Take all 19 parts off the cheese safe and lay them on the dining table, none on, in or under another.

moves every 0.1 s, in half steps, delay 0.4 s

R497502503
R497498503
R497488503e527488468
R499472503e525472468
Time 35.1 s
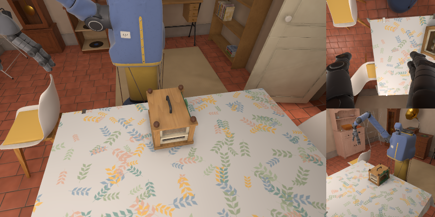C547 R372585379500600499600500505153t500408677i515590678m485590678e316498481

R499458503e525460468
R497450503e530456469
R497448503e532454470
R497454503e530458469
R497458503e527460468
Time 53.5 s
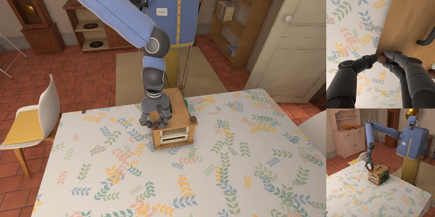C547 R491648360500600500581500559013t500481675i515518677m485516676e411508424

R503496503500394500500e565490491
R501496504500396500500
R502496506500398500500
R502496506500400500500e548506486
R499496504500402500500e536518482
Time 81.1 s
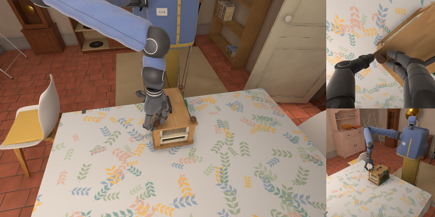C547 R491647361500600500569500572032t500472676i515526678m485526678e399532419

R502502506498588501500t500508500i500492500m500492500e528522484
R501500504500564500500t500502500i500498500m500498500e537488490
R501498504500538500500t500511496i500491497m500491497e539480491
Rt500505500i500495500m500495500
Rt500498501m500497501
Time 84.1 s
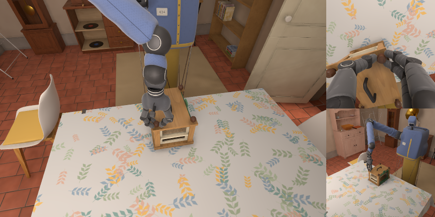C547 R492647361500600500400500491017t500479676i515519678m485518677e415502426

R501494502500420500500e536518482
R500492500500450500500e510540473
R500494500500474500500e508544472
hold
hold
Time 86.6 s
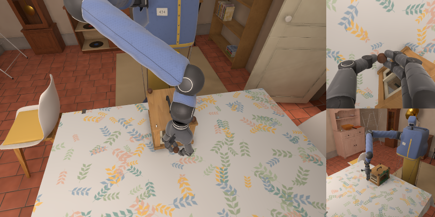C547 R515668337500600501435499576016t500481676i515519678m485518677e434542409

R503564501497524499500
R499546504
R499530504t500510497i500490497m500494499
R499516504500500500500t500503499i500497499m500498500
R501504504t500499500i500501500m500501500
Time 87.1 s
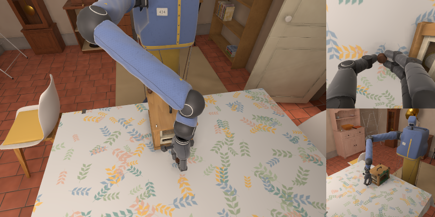C547 R517687335500600500483500599016t500481676i515519677m485518677e438559406

Rt500498500i500502500m500502500
Rt500497500i500503500m500503500
Rt500496500i500504500m500504500
Rt500493500i500507500m500508500
Rt500493500m500508500
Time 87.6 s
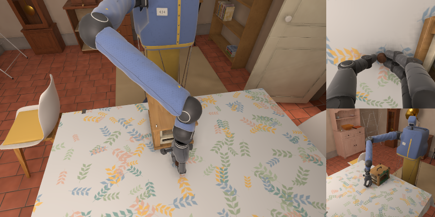C547 R517691335500600500484500599020t500478676i515522678m485519677e438561406

Ri500504500
hold
Rm500501501
hold
hold
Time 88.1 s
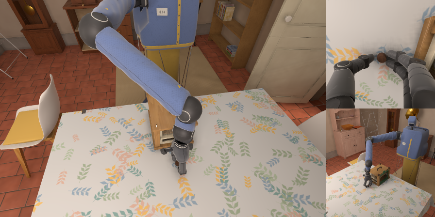C547 R517691335500600500484500599037t500469676i515529678m485529677e438561406

hold
R499476504
R499446504500504500500
R502418506500528500500
R503410509501554502500e534486499
R505414515501576502500
R508426516501586502500
R509436520503592501500
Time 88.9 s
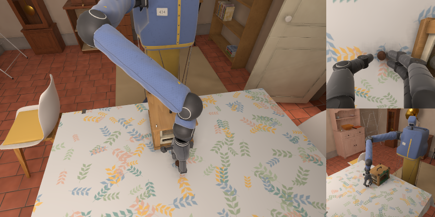C547 R517681336501600499491501600037t500469676i515529678m485529678e436556407

R510440524503592501500
R511442528501594502500
R515442531500592500500e534510495
R517446532500590500500e537500496
R518448534501586502500e537492498
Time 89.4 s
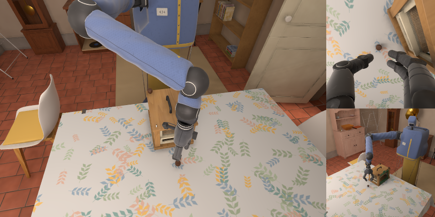C547 R519660340500600499564500577038t500469676i515529678m485529678e431551408

R518452536503584501500e542482499
R519454538502584499500e540476499
R520454540500586500500e538478500
R519458544500586500500e537484498
R523460549502584499500e537486498
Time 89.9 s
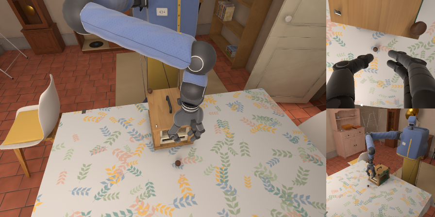C547 R522647346500600499599500515038t500469676i515529678m485529678e429545409

R527462554502582499500e540482499
R528468558502574499500e538484500
R528480558500552500500e538484500
R523496549500528500500e540484499
R515516531502512499500e542488499
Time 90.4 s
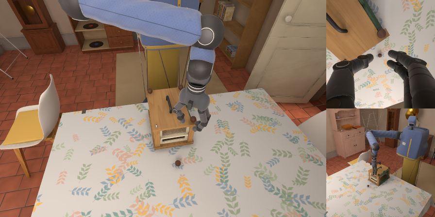C547 R527636357500600499581499441038t500469676i515529678m485529678e430535411

R506524513e539494497
R501520502e535500497
R499508503e530504496
R499502503500500500500
R499500504
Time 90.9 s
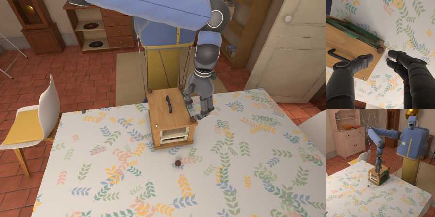C547 R533635368500600499556500417038t500469676i515529678m485529678e433526413

hold
hold
R502516506e531516492
R501530508e536508494
R501540508e535520491
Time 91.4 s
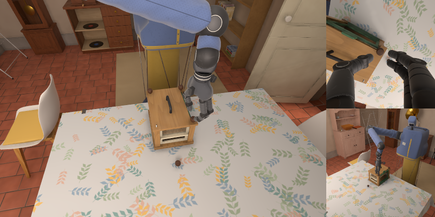C547 R533636368500600500556500417038t500469676i515529678m485529678e433524414

R500542506t500503501i500496500m500495500e529536486
R499540504t500511501i500488500m500487500
R499528504t500511500i500488500m500487500
R501514504t500505500i500497500m500498500
Rt500508497i500495498m500495498
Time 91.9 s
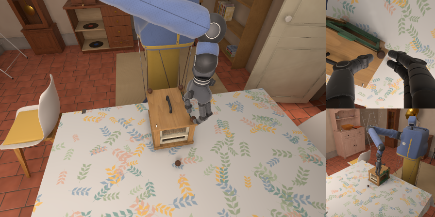C547 R533645369500600500557500418034t500471677i515527678m485527678e435523414

Rt500518492i500487495m500487494
Rt500527486i500480491m500479490
R501500502500494500500t500526487m500480491
R501498502500460500500t500527487i500481492m500479491
R500496500500422500500t500526488i500482493m500480492e535494499
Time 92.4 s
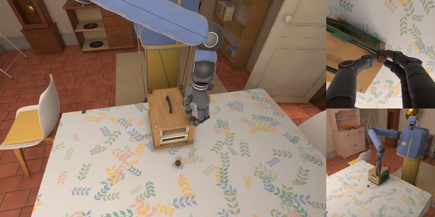C547 R533647369500600500557500418015t500480676i515517677m485517677e435526413

R500496500502400499500
R500496500502398499500e545486502
R500496500500396500500
R502496499500398500500e549486503
R502496499500398500500
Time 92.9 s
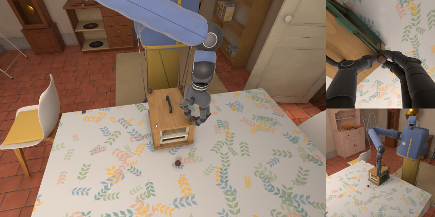C547 R532648369500600500592500461014t500481676i515517677m485517677e436522414

R502496499500398500500e554484505
R503496501500396500500
R504496501500394500500
R504496501500394500500e559486506
R503496503498394501500
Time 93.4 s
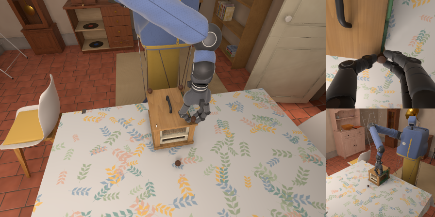C547 R532648368500600500590500543013t500481676i515517677m485517677e441512418

R503496503498394501500e562486509
R503496503500392500500
R503496503500392500500e564492508
R503496503500392500500
R502496506500390500500e566494509
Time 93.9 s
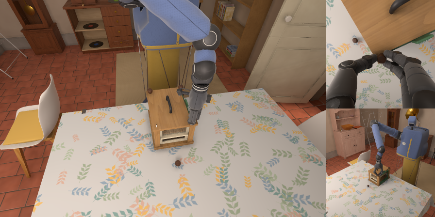C547 R533648368500600500515500599013t500481676i515517677m485517677e450501423

R502496506499390498500
R502496506499396498500
R500496506500402500500e535522491
R499496504500402500500e521532482
R497496503501404497500e514536478
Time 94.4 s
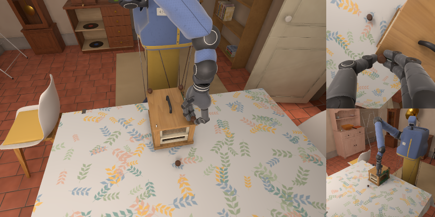C547 R534648368500600500425500566013t500481676i515517677m485517677e461491430

R497496503499404498500e516534480
R497496503500402500500e516536480
R497496503500402500500e516536480
R497496503502404499500e516536480
R497496503502404499500t500523489i500483493m500482493e514534478
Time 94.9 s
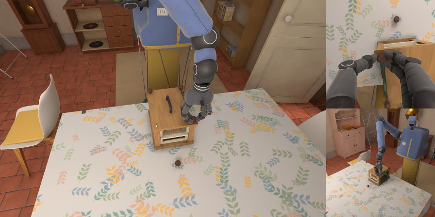C547 R534648369500600500403500474013t500481676i515517677m485517677e463488431

R497496503500418500500t500511496i500492497m500492497e506542473
R497496503500442500500t500499500i500501500m500501500e495550466
R496496501500468500500t500499500i500502500m500502500
Rt500498500i500502500m500502500e510542473
Rt500498499i500503500m500504500
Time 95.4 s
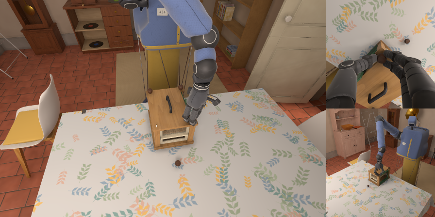C547 R534647370500600500453499412015t500480676i515517677m485517677e462489431

Rt500496499i500506500m500506500
Rt500495499i500507500m500506500
Rt500496500
R501502504500514500500t500499501i500502501e510548473
R501502504500554500500t500500501
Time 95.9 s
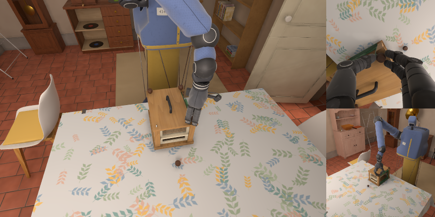C547 R533647369500600500461499408026t500474676i515523677m485523678e459491429

R501502502500590500500
R500500500500606500500
R501502502500610500500
R501502502500608500500
R501502502500606500500
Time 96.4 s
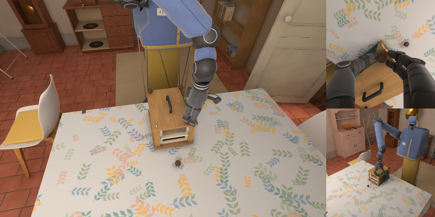C547 R534647369500600500432500427032t500472677i515526678m485526678e454496426

R500502500498606501500
R500500500499604503500e507564470
R501502502501604502500
R501502502500604500500
R499502503500604500500e506564475
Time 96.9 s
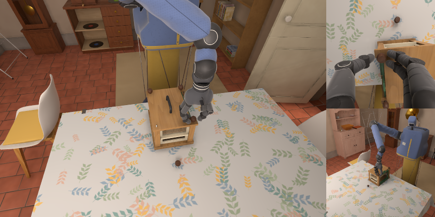C547 R534647369500600500403500526032t500472677i515526678m485526678e444508419

R499502503500606500500
R501500502499604503500
R499502503499604503500
R499502503500602500500e515556480
R497502503500600500500
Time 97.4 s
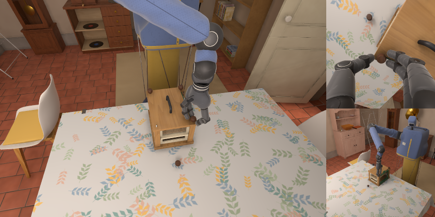C547 R534647368501600500457500590032t500472677i515526678m485526678e438518415

R497500505500600500500
R499502504500602500500
R499502504501600502500e522550484
R499502504501600502500
R502500506499600503500
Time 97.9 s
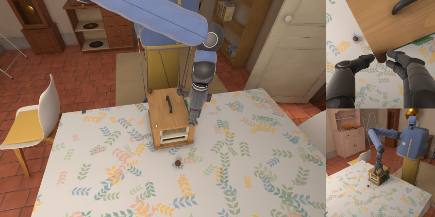C547 R533647368501600500555500583032t500472677i515526678m485526678e434528412

R500502506500600500500
R500502506500600500500e519548487
R499502504500600500500
R504500505498600501500
R504500505500598500500e526542489
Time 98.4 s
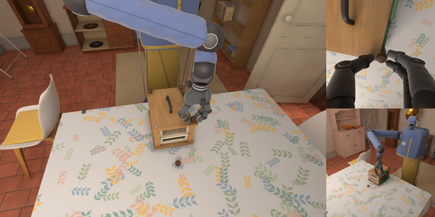C547 R532647369500600500600500506032t500472677i515526678m485526678e432536410

R502502506501594502500e529524492
R501500504500588500500t500504500i500496500m500498501e532514494
R504500505500572500500t500512500i500488500m500489501e530502496
R501500504500550500500t500508500i500493500m500492500e534486499
R501500504500528500500t500506498i500494498m500495498
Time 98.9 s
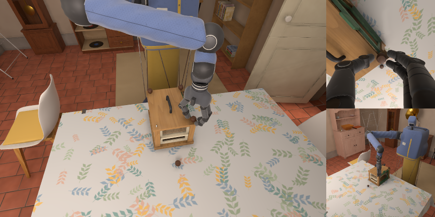C547 R533647369500600500568500427032t500472677i515526678m485526678e431542409

Rt500514493i500490495m500492495e528504497
Rt500524488i500483492m500485493
Rt500525487i500481492m500483493
R501496502500494500500t500526487i500480492m500483494
R501496502500462500500
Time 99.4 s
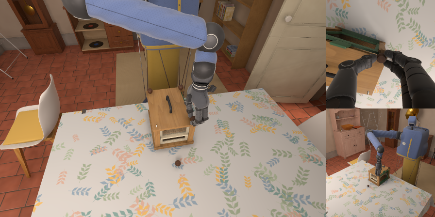C547 R533648369500600500541500409016t500480676i515518678m485518677e432536410

R500496500500424500500
R500496500500402500500
R500496500500400500500e538486500
R500496500500398500500
R500496500500398500500
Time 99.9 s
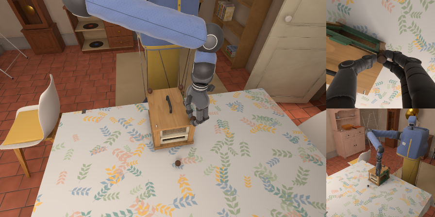C547 R533648369500600500571500429013t500481675i515517677m485516676e432534411

R502496499500398500500e542488501
R502496499500400500500
R502496499500400500500e547484501
R502496499500400500500
R503496501500398500500
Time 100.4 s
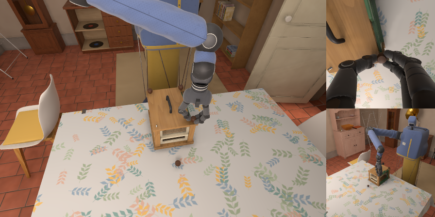C547 R532648369500600500600500505013t500481675i515517677m485516676e434526413

R503496501500396500500e549486503
R503496501500396500500
R503496501498394501500
R503496503498396501500t500525488i500479491e554486505
R501496504500396500500
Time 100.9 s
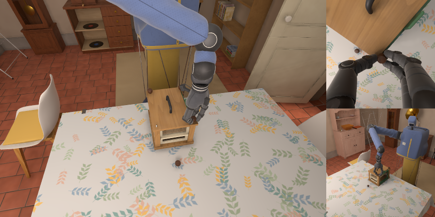C547 R533648368500600501556499583013t500482675i515518677m485516677e439516416

R501496504500396500500e555484507
R501496504500394500500
R501496504499392498500
R499496504499388498500e558488510
R499496504499392498500
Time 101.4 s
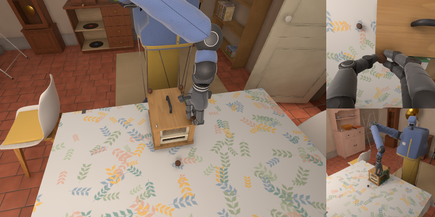C547 R534648368500600500455500589013t500482675i515518677m485517677e447506420

R499496504500392500500
R499496504500390500500
R497496505499394498500e563494511
R497496505499400498500e554502505
R497496503500404500500e537518492
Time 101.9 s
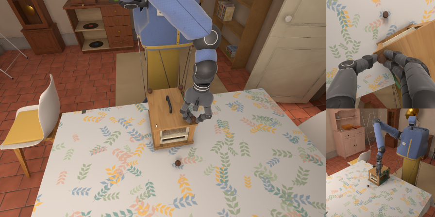C547 R534648369499600500400499509013t500482675i515518677m485517677e456495426

R497496503500406500500e521530482
R497496503501406497500t500522490i500482492m500486495e515534480
R497496503501422497500t500509496i500492497m500494498e504542473
R497496503500444500500t500499500i500501500m500501500e495552466
R499496503500470500500t500498500i500502500m500502500
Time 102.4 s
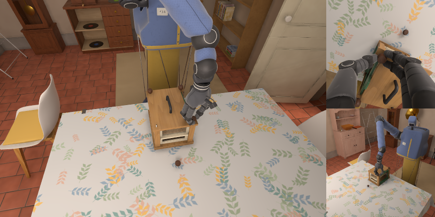C547 R534648369499600500426499433013t500482675i515518677m485517677e463489431

Rt500498500i500503500m500503500
R501498502500498500500t500497500i500503500m500504500
Rt500495500i500506500m500506500
Rt500495500m500506500
hold
